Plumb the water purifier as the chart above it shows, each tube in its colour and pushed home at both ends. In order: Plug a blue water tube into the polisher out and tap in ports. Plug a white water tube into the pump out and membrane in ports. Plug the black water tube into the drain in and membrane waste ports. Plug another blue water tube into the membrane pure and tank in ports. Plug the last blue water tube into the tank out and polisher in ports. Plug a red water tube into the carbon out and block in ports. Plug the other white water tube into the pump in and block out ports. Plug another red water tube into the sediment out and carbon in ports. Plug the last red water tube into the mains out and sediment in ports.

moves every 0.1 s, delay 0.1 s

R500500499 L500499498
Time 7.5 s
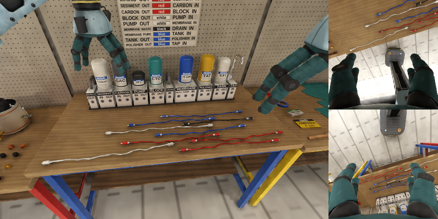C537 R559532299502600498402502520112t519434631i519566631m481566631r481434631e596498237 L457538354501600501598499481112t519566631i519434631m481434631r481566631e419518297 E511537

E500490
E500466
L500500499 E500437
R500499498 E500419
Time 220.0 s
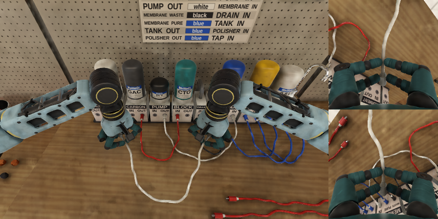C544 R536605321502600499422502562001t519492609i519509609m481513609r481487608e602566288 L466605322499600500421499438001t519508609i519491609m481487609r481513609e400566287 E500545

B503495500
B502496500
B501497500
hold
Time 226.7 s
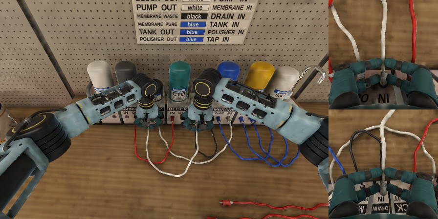C544 R533616344502600502400502507001t519492609i519509609m481513608r481487608e590568295 L483629358499600502400499501001t519508609i519491609m481488608r481513608e431570300 E500545

L500500506t500495497
Li500506496
hold
Li500507496
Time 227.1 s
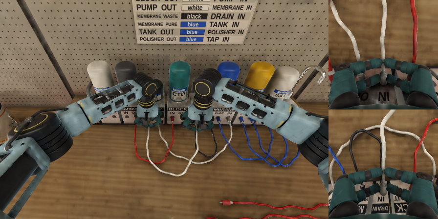C544 R533616344502600502400502507001t519492609i519509609m481513608r481487608e590568295 L483629359499600502400499501001t519508609i519491609m481488608r481513608e432570300 E500545

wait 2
L500500500
L500500498i500507495
L500500497r500494496
L499500495
L499500495
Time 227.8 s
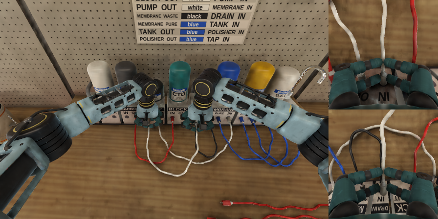C545 R533617344502600502400502507001t519492609i519509609m481513608r481487608e590568294 L483629358499600502400499501001t519508609i519491609m481488608r481513608e431570299 E500545

L499500494
hold
L500499495r500494497
Lt500496497i500506496m500504498r500495498
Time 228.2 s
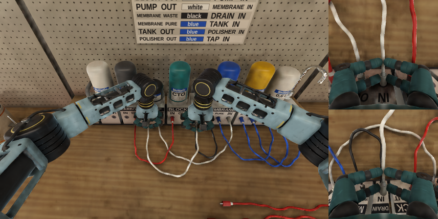C545 R533617343502600502400502507001t519492609i519509609m481513608r481487608e591568294 L483629357499600502400499501001t519508609i519491609m481488608r481512608e430570298 E500545

Lt500497498i500505497m500502499r500497499
Lm500503499r500496498
Lt500496497i500506496m500504498r500495497
Lt500497497i500505496m500503498r500496497
L500500498t500502498i500500498m500500499r500499499
L499499498t500507499i500494499m500496501r500503500
Lt500508500i500492500m500495502r500504501
Lt500507500r500504501
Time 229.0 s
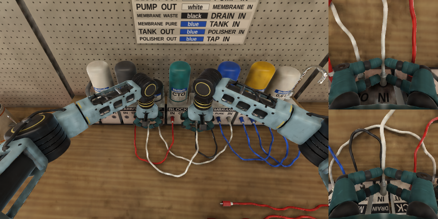C545 R533616343502600502400502507001t519492609i519509609m481513608r481487608e591568294 L483629357499600501400499501005t519511609i519490609m481487607r481513608e431570299 E500545

hold
Lt500501500
hold
hold
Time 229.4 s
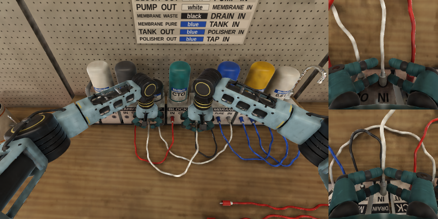C545 R533616343502600502400502507001t519492609i519509609m481513608r481487608e590568294 L483628357499600501400499501018t519517609i519483609m481483609r481517609e430570299 E500545

L500492498t500501500i500499500m500499500r500501500
R500499499499499499500 L500484497t500502500i500498500m500498500r500502500
L499475495500499500500e496488503
R499499499 L498471490499497500500e492487502
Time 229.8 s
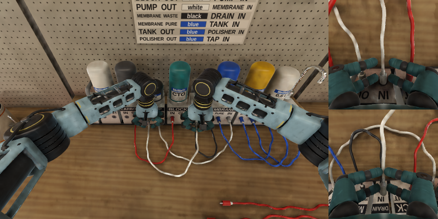C545 R533616343502600502400502506001t519492609i519509609m481513608r481487608e590568294 L483627357499600502400499501019t519518609i519482609m481482609r481518609e430570299 E500545

R496499499 L492470481498493500500
R494499498 L486474472498490500500
R492500498 L479479466498487500500
R491500498 L476486465498485499500
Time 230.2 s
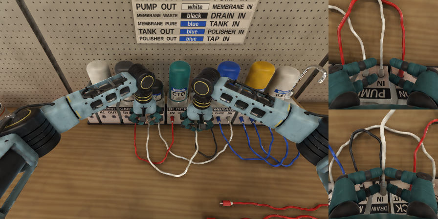C545 R532616343503600501400503506001t519492609i519509609m481513608r481487608e589568295 L481618352499600501400499495022t519519609i519481609m481481609r481519609e425566299 E500545

R491500499 L477492467498483499500
R492500500 L479496470498482500500
R492500501500499500500 L482499474498482500500
R492501501 L484500476498481500500
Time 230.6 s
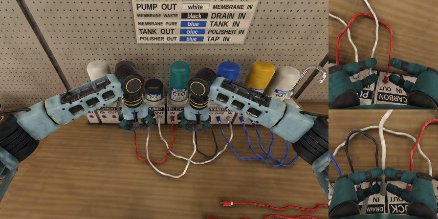C545 R529616343503600501400503506001t519492609i519509609m481513608r481487608e588568296 L474614342500600500402500478022t519519609i519481609m481481609r481519609e414567295 E500545

R492501501500498500500 L485501477499481500500
R492501501 L485502478499480500500
R492500501501498501500 L485502479499480500500
R493500502 L486503479499479500500
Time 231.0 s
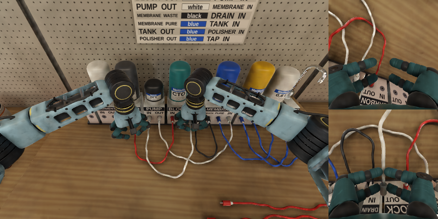C545 R527617344503600500400503504001t519492609i519509609m481513608r481487608e585568297 L469614334500600499409500458022t519519609i519481609m481481609r481519609e407569291 E500545

R493501502501498500500 L486503480499479501500
R494502503500498500500 L486503480500479501500e484500488
R495502503500498500500 L486504480500479500500
R496502503 L486504479500479500500
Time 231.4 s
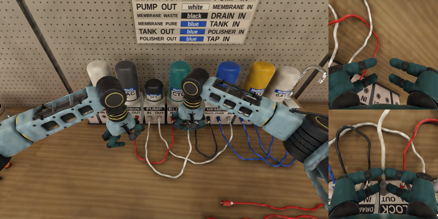C545 R524617345502600501400502502001t519492609i519509609m481513608r481487608e583569297 L465615328500600499421499438022t519519609i519481609m481481609r481519609e402570286 E500545

R497502502500499500500 L486504478499479500500
R497503501500499500500 L486504477499480500500
R498504501 L486503477499480500500
R499505502500499500500 L486503477500480500500
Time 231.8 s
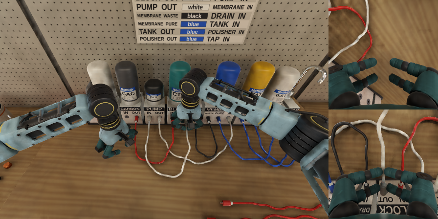C545 R523618346502600501400502501001t519492609i519509609m481513608r481487608e581569298 L460617321501600499438500422022t519519609i519481609m481481609r481519609e396570281 E500545

R499506502 L486504477500480500500
R499507503501499500500 L487506477500480500500
R498508503501499500500 L488507477499481500500
R498509504 L488509477499481500500
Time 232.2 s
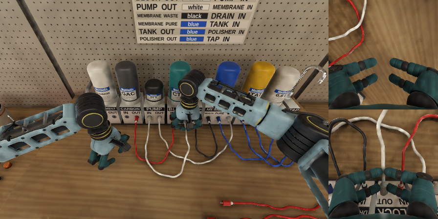C545 R523620347503600501400503500001t519492609i519509609m481513608r481487608e580569298 L456618314501600499457500410022t519519609i519481609m481481609r481519609e390570275 E500545

R499510504500499500500 L489510477499480500500
R500510505 L489512476499480500500
R501510505 L491515476499480501500
R501510505 L492518477500481501500
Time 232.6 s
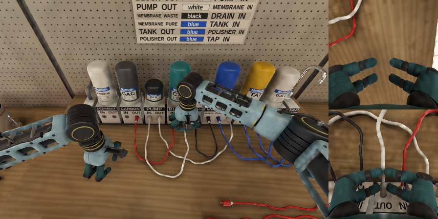C545 R522624349503600501400503499001t519492609i519509609m481513608r481487608e578571299 L452622306502600499480499402022t519519609i519481609m481481609r481519609e385570268 E500545

R501510504 L494518480500484500500
R501508503 L496515483500488500500
R501505502 L498510488500492500500
hold
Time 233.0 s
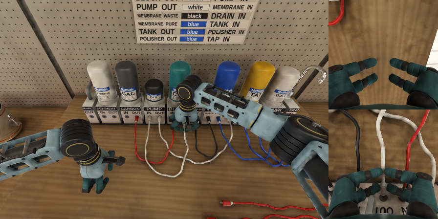C544 R522627351503600501400503498001t519492609i519509609m481513608r481487608e577572299 L450627300502600499496499400022t519519609i519481609m481481609r481519609e383571264 E500545

hold
hold
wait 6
R500499500
R500499502
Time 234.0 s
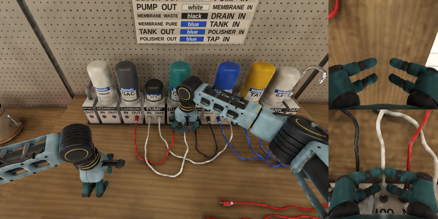C544 R522628351503600501400503499001t519492609i519509609m481513608r481487608e577572299 L450629299501600499500499400022t519519609i519481609m481481609r481519609e383571263 E500545

R500499503
R500500504
R500500504
R501500504
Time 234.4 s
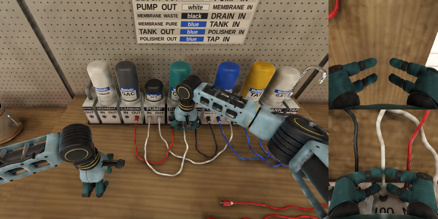C544 R522628353503600501400503499001t519492609i519509609m481513608r481487608e576572299 L450629299501600499500499400022t519519609i519481609m481481609r481519609e383571263 E500545

R501499504
R501499503
R501499502
hold
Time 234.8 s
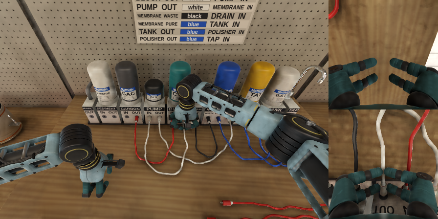C544 R522628354503600501400503499001t519492609i519509609m481513608r481487608e575571299 L450629299501600499500499400022t519519609i519481609m481481609r481519609e383571263 E500545

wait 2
R501500501t500504497i500494496m500495497r500505497
R500500502m500494497r500506497
R500500503
R500499504
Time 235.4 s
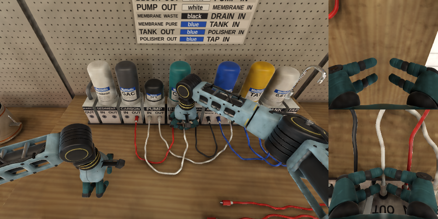C544 R522628355503600501400503498001t519492609i519509609m481513608r481487608e574571300 L450629299501600499500499400022t519519609i519481609m481481609r481519609e383571263 E500545

R501499505t500504498i500495497m500496498r500504498
R500499506t500503498i500496497m500497498r500503498
R500499507
R501500507
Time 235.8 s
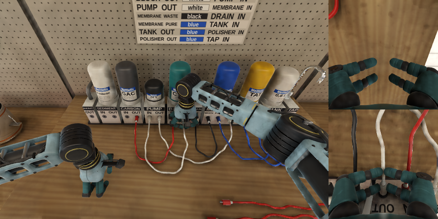C544 R522628356503600501400503498001t519492609i519509609m481513608r481487608e573571300 L450629299501600500500500400022t519519609i519481609m481481609r481519609e383571264 E500545

R501500508
R501500508
Rr500503499
hold
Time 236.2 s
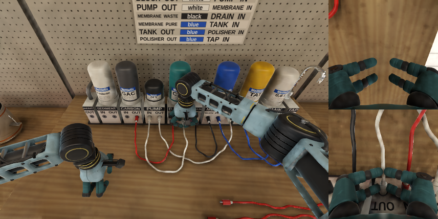C544 R522628357503600501400503498001t519492609i519509609m481512608r481487608e572571301 L450629299501600499500499400022t519519609i519481609m481481609r481519609e383571264 E500545

hold
hold
R501500501
R501500499
R501499497e503497500
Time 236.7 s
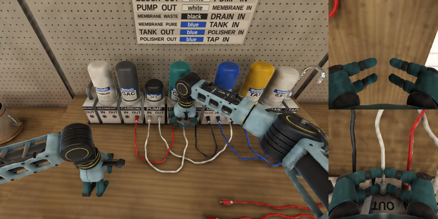C544 R522628358503600502400503498001t519492609i519509609m481512608r481487608e572571301 L450629300501600499500499400022t519519609i519481609m481481609r481519609e383571264 E500545

R500499496e503496500
R500499496
R500499495
hold
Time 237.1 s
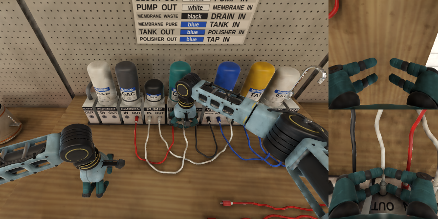C545 R522628356503600501400503499001t519492609i519509609m481512608r481487608e573570300 L450629299501600499500499400022t519519609i519481609m481481609r481519609e383571263 E500545

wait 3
R501499498t500500499i500499498m500499499r500502499
Rt500495500i500504500m500502501r500499501
Rt500492500i500507500m500504501r500496501
Rt500492500i500507500m500504501
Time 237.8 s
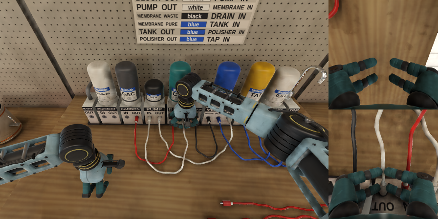C545 R522627355503600501400503499005t519489609i519511609m481513608r481487608e574570300 L450629299501600499500499400022t519519609i519481609m481481609r481519609e383571263 E500545

Rt500495500m500504501r500496501
Rm500502500r500498500
Ri500501500m500501500
R500496499t500499500i500502500m500501500r500499500
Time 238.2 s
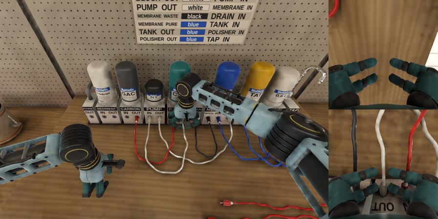C544 R522628356503600501400503499018t519483609i519517609m481517609r481483609e574570300 L450629299501600499500499400022t519519609i519481609m481481609r481519609e383571263 E500545

R500488498
R500479497500502501500t500498500i500502500m500502500r500498500
R500471494500505501500
R502468485499509501500r500499500
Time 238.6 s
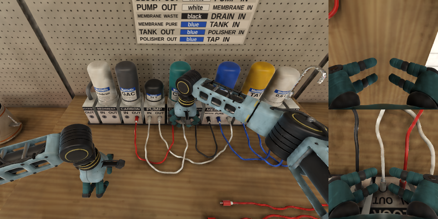C544 R522622355502600501400502500021t519481609i519519609m481518609r481481609e575568300 L450629299501600499500499400022t519519609i519481609m481481609r481519609e383571263 E500545

R504470473498514500500
R506476465497518500500
R507484463498521500500
R507491466498521500500
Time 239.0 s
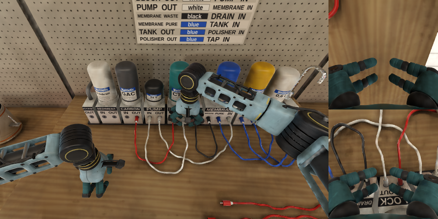C544 R523615347502600500401502515022t519481609i519519609m481519609r481481609e579567299 L450629299501600499500499400022t519519609i519481609m481481609r481519609e383571263 E500545

R509497469498521500500
R511499473498521500500
R514501474499521500500
R516501476499521500500
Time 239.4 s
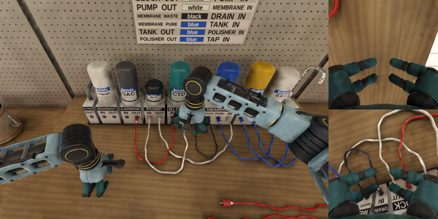C544 R525613338501600498407502537022t519481609i519519609m481519609r481481609e586569296 L450629299501600499500499400022t519519609i519481609m481481609r481519609e383571263 E500545

R518501477499520500500
R519502479499520500500e521501488
R519502481499520500500
R519503482499520500500
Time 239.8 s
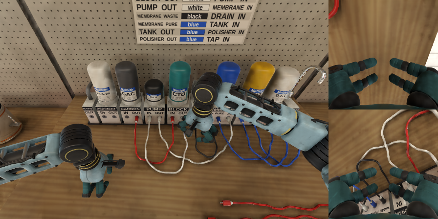C544 R530614331501600498418502557022t519481609i519519609m481519609r481481609e593570293 L450629299501600499500499400022t519519609i519481609m481481609r481519609e383571263 E500545

R520504482500520500500
R520504481500520500500
R520504480500521500500
R519503480499521500500
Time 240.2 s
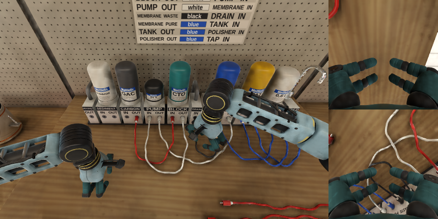C544 R536615325500600498433501574022t519481609i519519609m481519609r481481609e600571288 L450629299501600499500499400022t519519609i519481609m481481609r481519609e383571263 E500545

R518503479499521500500
R517504478499520500500
R517505477499520500500
R516507476499520500500
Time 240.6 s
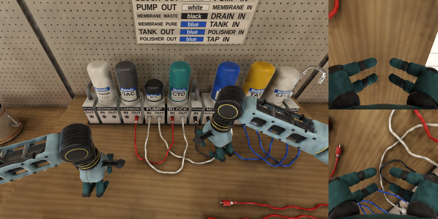C544 R541616319499600498452502588022t519481609i519519609m481519609r481481609e606571282 L450629299501600499500499400022t519519609i519481609m481481609r481519609e383571263 E500545

R515509473500520500500
R514512472500520499500
R514515470500520499500
R514518470499520500500
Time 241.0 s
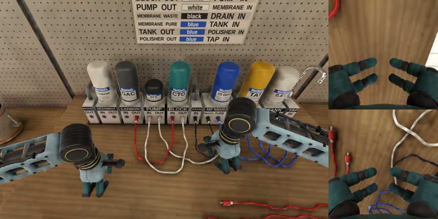C544 R546619311499600498472501596022t519481609i519519609m481519609r481481609e612572275 L450629299501600499500499400022t519519609i519481609m481481609r481519609e383571263 E500545

R514520469499520500500
R513520470499518500500
R510516474500515500500
R507511481500511500500
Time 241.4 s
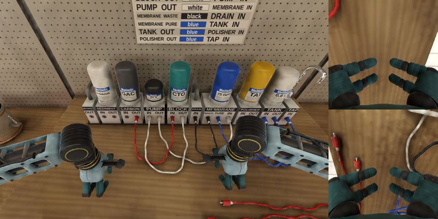C544 R550626302499600498493502600022t519481609i519519609m481519609r481481609e617572268 L449629299501600499500499400022t519519609i519481609m481481609r481519609e383571263 E500545

hold
R501503495499503500500
hold
R500500499
